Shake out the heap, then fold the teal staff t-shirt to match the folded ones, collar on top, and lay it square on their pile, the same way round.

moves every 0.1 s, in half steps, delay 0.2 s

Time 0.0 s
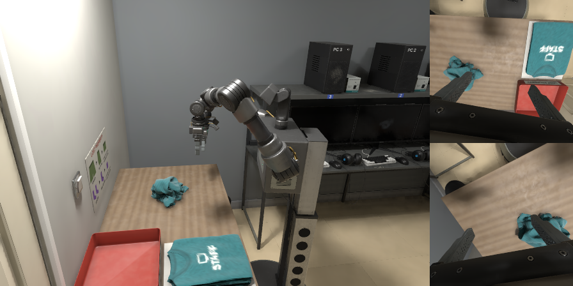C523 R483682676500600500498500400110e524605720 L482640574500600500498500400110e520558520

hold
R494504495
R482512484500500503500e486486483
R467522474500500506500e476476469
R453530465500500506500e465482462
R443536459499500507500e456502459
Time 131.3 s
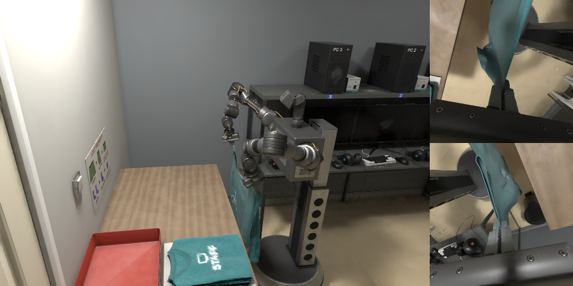C523 R533700701525597504404524512003e536605753 L561709579531595506588469536003e565610525

R463556497499492502500 L463552500503506503500
R460556497499492502500 L462548499502506504500e473554501
R457554498497492503500 L459544496e475552502
R453554499497492503500 L456542496502504504500
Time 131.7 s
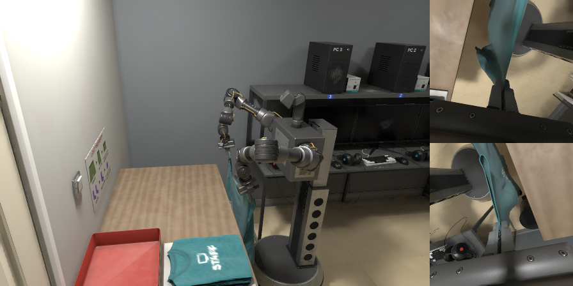C523 R526712700524597504403524507003e528615750 L554720579531595506590469532003e558619528

R449550498497492503500e477550490 L453536496500506506500
R444544497497494503500e478552489 L450532499500506506500
R440538496497492503500 L446528498500506506500
R437530496497492503500 L442524497502506504500
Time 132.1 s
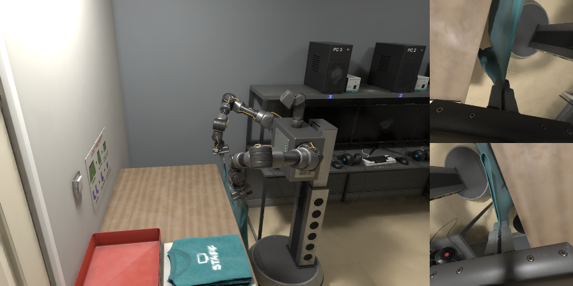C523 R516723700523597504403523501003e523624747 L545729578528596505592472528003e553627529

R434522494498492509500 L437518493500506506500
R431514491497492516500 L433514492499506510500
R430508490496494517500 L433510492498506511500e487518512
R428504488496494517500 L433506492500504513500e488520511
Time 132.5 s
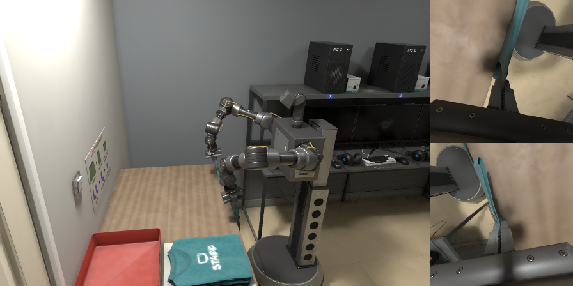C523 R502729698519598503402519495003e519630742 L532733577525597505594474524003e548631534

R428504486497494516500e490520487 L434506491499504510500
R428504486498494517500 L434506488499504510500
R427504487498496517500 L435504489499506510500
R427502487496494517500 L438500492499506510500
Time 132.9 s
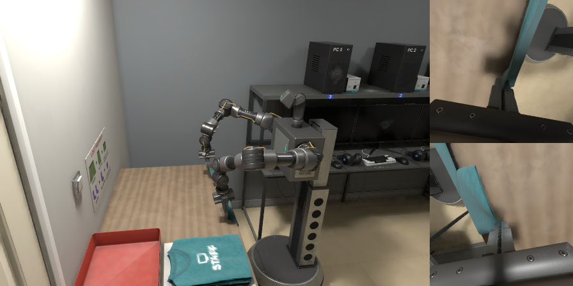C523 R490730696509600501401509491003e518632738 L520735576519598503596481522003e546634537

R430502487496494517500 L443500490498504511500
R429500484497494519500 L444500491498504511500
R428500483497496519500 L447500491499502510500e490512515
R428500483497498519500 L448500492499502507500e491520511
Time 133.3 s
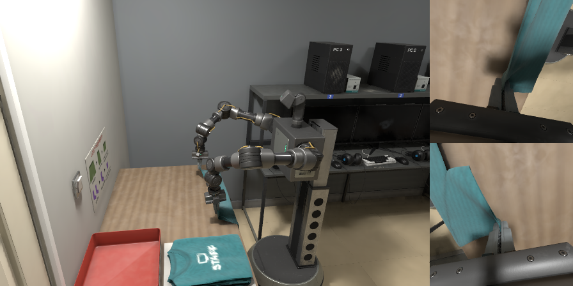C523 R473731693496600499401496487003e516635734 L506735574511599502598488518003e543635542

R428498480496498520500 L451500492499500507500
R429496478497498521500 L454500492499500507500
R428498480497498521500 L456498493499500507500
R429500481497498521500 L460498494499500507500
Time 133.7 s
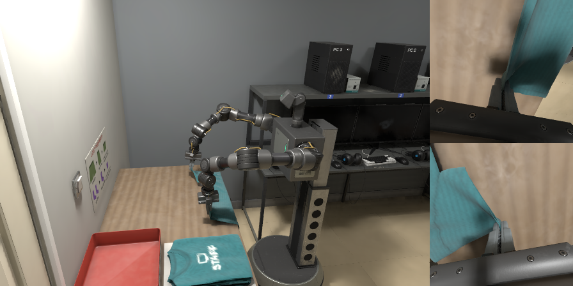C523 R458731689483599497403483485003e514637728 L495735572507600502598493517003e541638545

R432500481497498521500 L461500493499500507500
R438496483497498519500 L467502493498500506500
R449498485498498514500 L476500495498500506500
R462498489498498511500 L484500497
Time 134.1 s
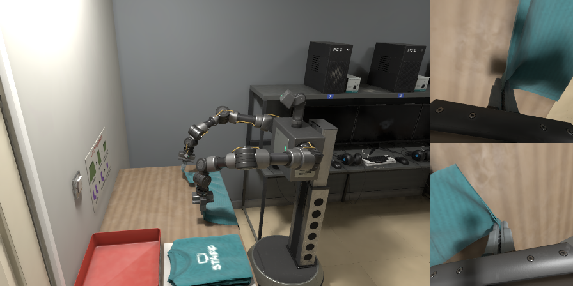C523 R444731685470595495406469484003e513641722 L487735571502600501598498517003e539639549

R480498493 L491500498
hold
hold
hold
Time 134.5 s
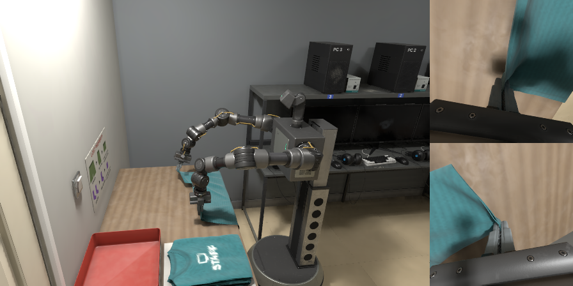C523 R437730683464593493409463483003e512643718 L484735570500600500599500517003e538640551

hold
hold
R502500501
hold
